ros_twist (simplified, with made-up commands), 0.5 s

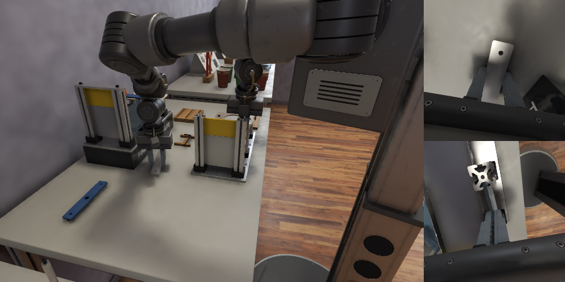R 313 -23 936, 0 0 -100, -95 -31 0, 3. L 560 140 815, 0 0 -100, 85 53 0, 29. Base. Camera 14 666 1301, 46 -75 -47, -85 -53 1

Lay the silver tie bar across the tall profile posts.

right_twist: {linear: {x: -0.001, y: 0.000, z: -0.007}, angular: {x: 0.00, y: 0.00, z: 0.00}}
right_gripper: {position: 0.000}
left_twist: {linear: {x: 0.000, y: 0.000, z: 0.000}, angular: {x: 0.00, y: 0.00, z: 0.00}}
left_gripper: {position: 0.000}
cmd_vel: {linear: {x: 0.000, y: 0.000}, angular: {z: 0.000}}
